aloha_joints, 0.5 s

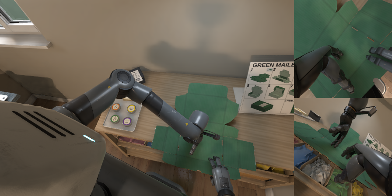R joints -47 33 -22 115 1 3 14, 313 -231 801, 38 19 -90, 86 27 42, 72, tips 17 5 124, 28 92 125, 6 94 125, -13 40 67. L joints 76 14 -104 91 75 -59 95, 378 -119 832, -62 2 -79, -79 4 62, 96, tips 16 13 122, 29 -106 122, 6 -104 125, -13 -40 67. Torso joints 753. Base. Camera 112 -113 1649, 45 36 -82, 44 -89 -15
[1.334, 0.245, -1.818, 1.580, 1.307, -1.037, 1.653, 1.00, 0.016, 0.013, 0.122, 0.029, -0.106, 0.122, 0.006, -0.104, 0.125, -0.013, -0.040, 0.067, -0.823, 0.582, -0.379, 2.012, 0.021, 0.050, 0.250, 0.75, 0.017, 0.005, 0.124, 0.028, 0.092, 0.125, 0.006, 0.094, 0.125, -0.013, 0.040, 0.067, 0.753, 0.000, 0.000, 0.000]

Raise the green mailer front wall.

[1.320, 0.239, -1.817, 1.558, 1.331, -1.031, 1.621, 1.00, 0.016, 0.013, 0.122, 0.029, -0.106, 0.124, 0.006, -0.120, 0.121, -0.013, -0.040, 0.066, -0.825, 0.640, -0.363, 2.113, 0.027, -0.069, 0.298, 0.38, 0.017, 0.020, 0.124, 0.026, 0.073, 0.125, 0.006, 0.075, 0.125, -0.013, 0.040, 0.067, 0.752, 0.000, 0.000, 0.000]
